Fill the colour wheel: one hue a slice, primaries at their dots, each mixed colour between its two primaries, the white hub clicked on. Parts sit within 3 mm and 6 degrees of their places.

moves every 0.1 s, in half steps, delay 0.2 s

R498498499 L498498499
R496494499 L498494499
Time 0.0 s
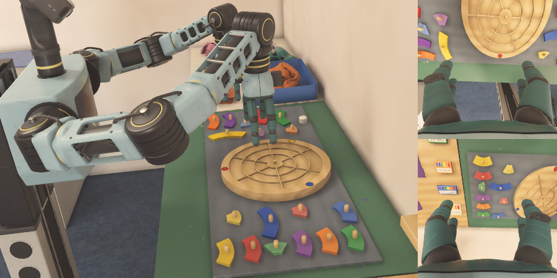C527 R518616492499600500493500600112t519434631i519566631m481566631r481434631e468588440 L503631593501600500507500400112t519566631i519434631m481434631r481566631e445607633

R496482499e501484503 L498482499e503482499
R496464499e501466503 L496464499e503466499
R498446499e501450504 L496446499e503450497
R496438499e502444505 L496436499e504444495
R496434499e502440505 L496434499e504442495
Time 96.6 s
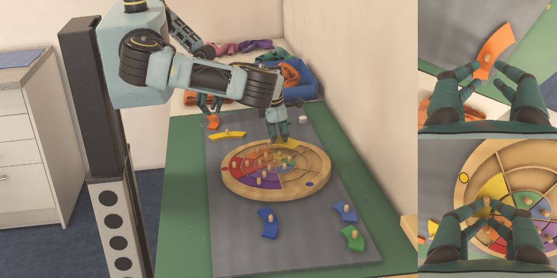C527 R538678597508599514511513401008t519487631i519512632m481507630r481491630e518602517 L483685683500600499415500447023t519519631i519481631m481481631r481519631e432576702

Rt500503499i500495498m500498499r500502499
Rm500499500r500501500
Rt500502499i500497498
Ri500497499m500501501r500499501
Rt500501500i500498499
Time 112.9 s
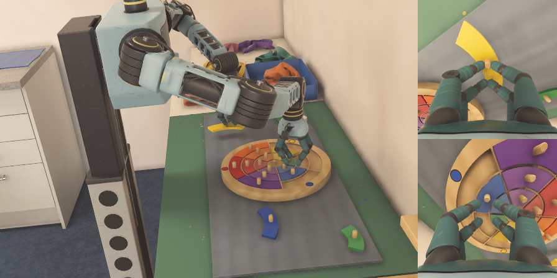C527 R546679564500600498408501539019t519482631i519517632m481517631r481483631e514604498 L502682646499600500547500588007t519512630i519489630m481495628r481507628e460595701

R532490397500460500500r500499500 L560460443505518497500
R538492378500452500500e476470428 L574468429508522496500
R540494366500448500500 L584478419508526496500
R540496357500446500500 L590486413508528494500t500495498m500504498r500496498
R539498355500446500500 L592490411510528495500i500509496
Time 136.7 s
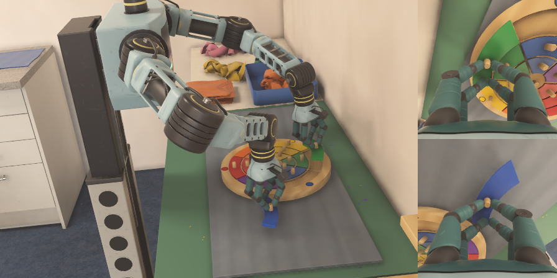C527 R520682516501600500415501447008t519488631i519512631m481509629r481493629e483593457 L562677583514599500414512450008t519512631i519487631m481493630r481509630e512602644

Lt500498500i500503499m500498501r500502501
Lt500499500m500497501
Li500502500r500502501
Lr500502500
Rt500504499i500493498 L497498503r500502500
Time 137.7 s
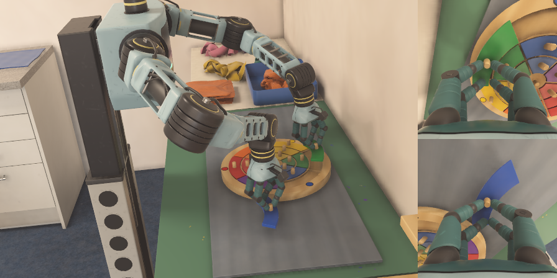C527 R520682516501600500415501447008t519488631i519512631m481508629r481493629e483593457 L562677583514599500414512451009t519512632i519486631m481490630r481512630e512602644

Rt500502499i500496498m500502501r500498501 L497502501i500503499
L498516499t500498499i500504499m500501500r500499500
L498530499499502502500i500505499m500502500r500498500
Rt500503499i500495498 L498534499t500497499
Rt500505499i500493498m500498499r500502499 L499528502i500504499
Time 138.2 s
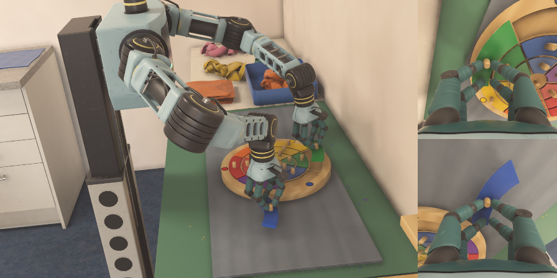C527 R520682516501600500415501447009t519487631i519512631m481510630r481491630e483593457 L563678583514599500414512451009t519512631i519486631m481489630r481512630e512602643

Rm500497499r500503499 L496518501t500498499i500503499
Rt500505498i500492497 L491510501m500499500r500501500
Ri500493498m500499500r500501500 L487506500i500502499
Rt500503498i500494498m500502500r500499500 L487502500
Rt500502500i500495499m500503501r500497501 L491502501499500510500t500499500m500499500r500501500
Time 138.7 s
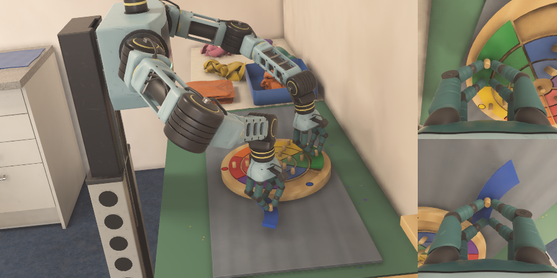C527 R520682516501600500415501447008t519488631i519512631m481509629r481493629e483593457 L562683583513599500413511452009t519512631i519487631m481491630r481510630e511605641

Ri500496499 L499502502500500521500t500498500i500504499m500501500r500499500
Rt500503499i500494498m500501500r500499500 L506502502500500527500t500497499m500502499
L508502502498500527500i500505499
Rt500503499i500495498m500501500r500499500 L504504501i500503499m500501500
Rt500502499i500496498 L501506503t500499500i500502499m500499500
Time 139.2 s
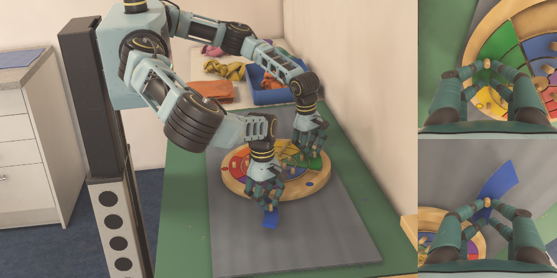C527 R520682516501600500415501447009t519488631i519512632m481511630r481491630e483593457 L562684583505600500412504452009t519512631i519487631m481490630r481511630e511605638

Ri500495498 Li500501499m500499500
Rt500503499m500499500r500501500 Lt500501500i500499500m500498500r500501500
Rt500504499i500493498m500498500r500502500 Lt500503500i500497500m500497500r500504500
Rt500505498i500492497m500496499r500504499 Lt500505500i500495500m500495500r500506500
Rm500497499r500503499 L497498501t500505500r500505500
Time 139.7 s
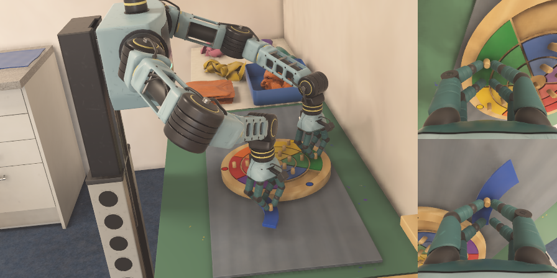C527 R520682516501600500415501447009t519488631i519512632m481511630r481490630e483593457 L562685583497600499412497452010t519512632i519486631m481490630r481510630e511606634

Rt500504499i500493498m500499500r500501500 Li500499500m500495501
Rt500503499i500495498m500502500r500498500 Lr500502501
Rt500502499r500497501 Li500501500m500497501
Rt500502499i500496498m500503501 L497492501r500502501
Rr500498501 L499484502r500501500
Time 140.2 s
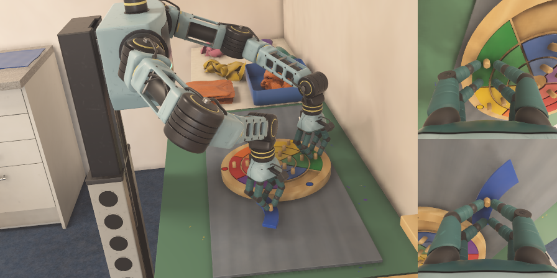C527 R520682516501600500415501447008t519488631i519512632m481509629r481492629e483593457 L562685583497600499412497452019t519518631i519482631m481484631r481516631e511606634

Rt500504499i500494498m500499500r500501500 L497468501
Rt500505498i500492497m500497499r500503499 L497458501
L496464501
Ri500493497m500498499
Rt500504499r500500499 L497490503
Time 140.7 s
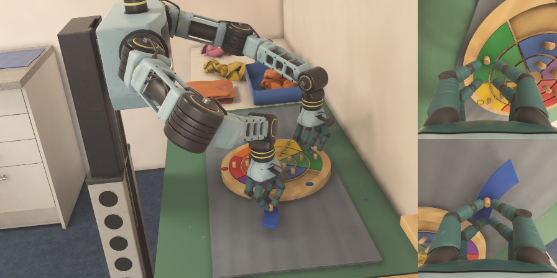C527 R520682516501600500415501447008t519488631i519512631m481510630r481492630e483593457 L562680583497600499412497452019t519518631i519483631m481483631r481517631e512604635

Rt500503499m500501500r500499500
hold
Ri500494498
R502492507498504499500t500505499i500493498m500499500r500501500 L499498516t500511500i500489500m500488500r500512500
R510482516498510499500t500505498 L500494540504500501500i500488500
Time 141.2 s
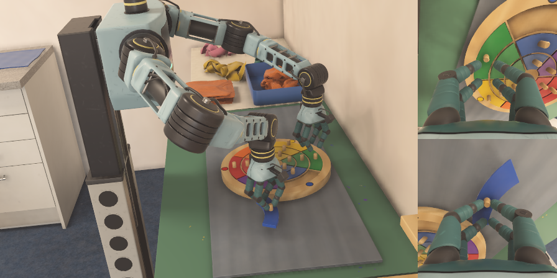C527 R520682516501600500415501447008t519488631i519512631m481509629r481492629e483593457 L562678583497600499412497452019t519518631i519483631m481483631r481517631e512603636

R520470529496520499500i500492497 L502492574508498502500i500490500r500510500
R532464546497530497500t500504499i500493497 L505490604511498505500
R542464559495542496500t500503499i500494497m500501500r500499500 L506490630513498506500
R551470570495550494500i500494498m500502501r500498501 L507492647515498507500
R556478576496556492500t500502499i500496498m500503501 L506494655516498509500
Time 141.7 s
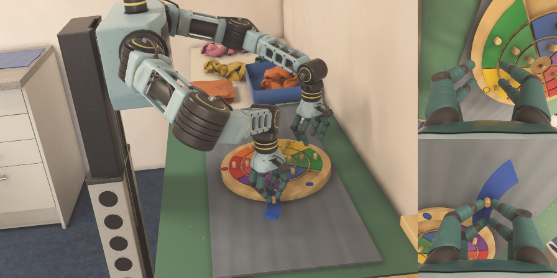C527 R523678520502600498410501457008t519488631i519512631m481509629r481493629e486593459 L563677595496600503413498451041t519528631i519472631m481472631r481529631e512602643

R561486580496558492500r500498501 L506494661516496509500
R563494580496560492500 L508494664516496509500
R564496583497560491500t500503499i500495498m500500499e569516582 L507496666517496507500
R563500580495560490500t500504499i500493498m500498499r500502499e563516587 L508500668517496507500
R563504580495560488500t500505499i500492498m500497499r500503499 L508504668519498508500
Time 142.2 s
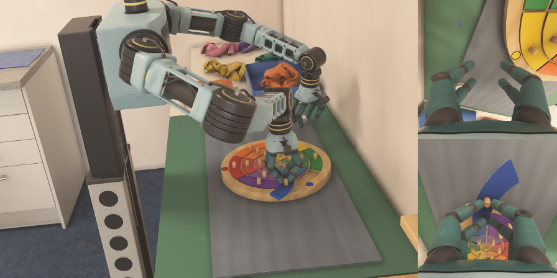C527 R536675535504600494400503496009t519487631i519512631m481511630r481491630e500597471 L565676627490599513414498449041t519529631i519471631m481471631r481529631e509599658

R559508573497558489500t500505498i500491497m500496499r500504498 L508514657517498507500
R553508565499554489500i500492497m500498499r500502499 L505526638515498507500
R545508552499544489500t500504498i500494497m500501500r500499500 L503536606511498504500
R534506540499532491500t500503499i500495498m500502501r500498501 L500540573510498503500
R521504526500520494500 L500532542
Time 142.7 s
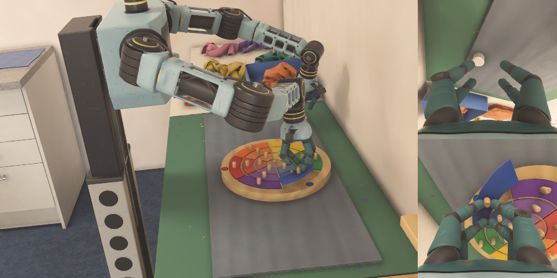C527 R549676550506599489407510536008t519488631i519512631m481508629r481493629e511601488 L567679659485596522415499447041t519529631i519471631m481471631r481529631e506598665

Rt500504499i500493498m500499500r500501500 L498518518
hold
R500498500501502498500m500499500r500501500
Rt500503499i500494498m500501500r500499500
Ri500495498m500502501r500498501
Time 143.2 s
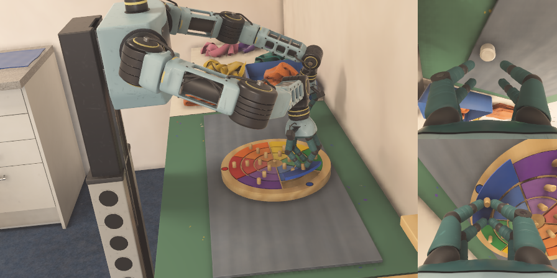C527 R553677555508599487412513546008t519488631i519512632m481509629r481493629e513603495 L567684666483595525415499447041t519529631i519471631m481471631r481529631e507601663

Rt500502499i500496498m500503501r500497501
Ri500497499r500497501
Rm500503501 L497498497
R499498497m500501500r500499500 L497498495
Rt500503499i500494498m500499499r500501499
Rt500504499i500493497m500497499r500503499
Ri500492497m500497499
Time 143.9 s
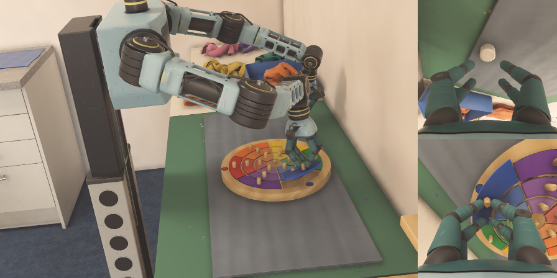C527 R553677555508599487413513547009t519488631i519512632m481512630r481490630e513603495 L567684666484595526415500447041t519529631i519471631m481471631r481529631e507601663

Rt500505498m500497499r500503499
hold
R496502499t500503499i500494498m500501500r500499500 L496500499
R496516501503504499500 L496514499
R494532500505506497500 L496530501
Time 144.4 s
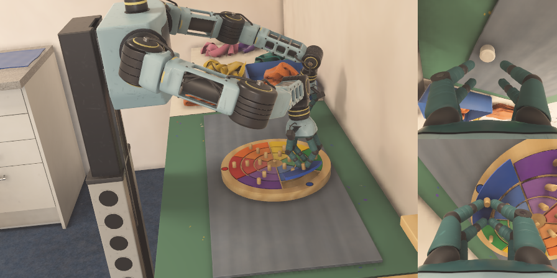C527 R553677555508599487413513547008t519488631i519512631m481509629r481493629e513603495 L567684666483595526415500447041t519529631i519471631m481471631r481529631e507601663

R496536501 L496536501
R496532499 L496534501
R495520503 L496522499
R494512506t500504499m500499500r500501500 L496512499t500494500i500505500m500505500r500495500
R491506510 L496506501
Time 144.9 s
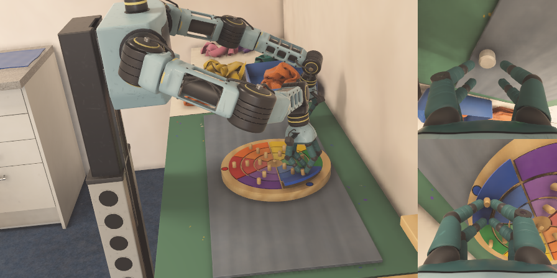C527 R553682555509599489414513549008t519488631i519512631m481510629r481492629e512605495 L567690666483595525415499447041t519529631i519471631m481471631r481529631e507604659

R491502510502500501500 Lt500494500i500505500m500505500r500495500
R492500504509500505500t500503499 Lt500498500i500502500m500501500r500499500
R499500497517500512500i500495498m500501501r500498501 Lt500495498i500508498m500507498r500493498
R500504492525500514500t500502499i500496499m500502501 L496496499t500499500i500502500m500503500r500497500
R502506492525500514500i500497499m500503501r500497501 L496494499t500496499i500505499m500505499r500495499
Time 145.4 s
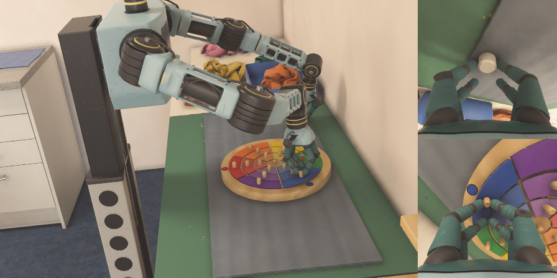C527 R552683557508599490414512549008t519488631i519512631m481509629r481492629e512606496 L567692666483595526415499447030t519522631i519476631m481476631r481524631e507606657

R502506492t500502499 L496488501t500494498i500509497m500507498r500493498
R501506496507500504500i500498499 L496480501t500494498i500508497m500505498r500494498
Rt500501500i500499500m500499500r500501500 L496466501t500496499i500506498m500502499r500497499
Rt500499500i500501500m500499500r500500499 L497458501t500497500i500504499m500498501r500501501
R498494499t500497500i500503500m500502500r500498500 L497456501t500498500i500503500m500497502r500503502
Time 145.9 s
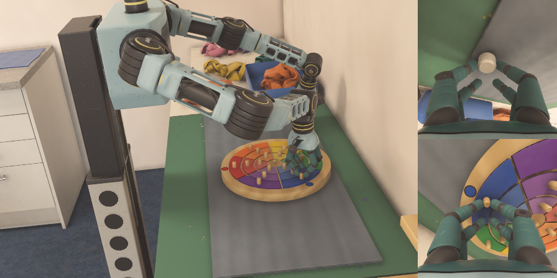C527 R552685556500600503413499550009t519487631i519512632m481512630r481490630e510607492 L567691666484595526415500447025t519520630i519478631m481483629r481517629e507605658

R496486499t500495500i500505500m500504500r500495500 L496462499m500496501r500504501
R497468497 L494474498t500498500i500502500m500497501
R497456497t500498500i500504500m500503500r500496501 Lt500499500
R499462497m500502501r500497501 Lm500498501r500502501
Rm500502501r500497501 Li500502500
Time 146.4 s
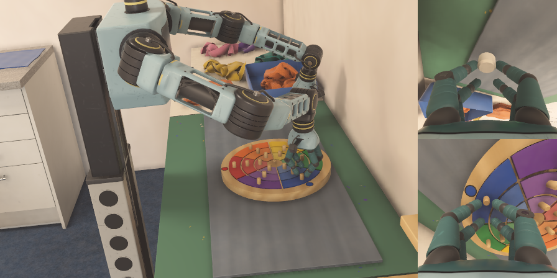C527 R552683556500600503413499550017t519483631i519516632m481514630r481487630e510607492 L567683666484595526415500447027t519520631i519477631m481480630r481519630e506601664

Ri500500499
R498496499m500501500 Lr500501500
Rm500501500
Rr500499500
Lm500499500
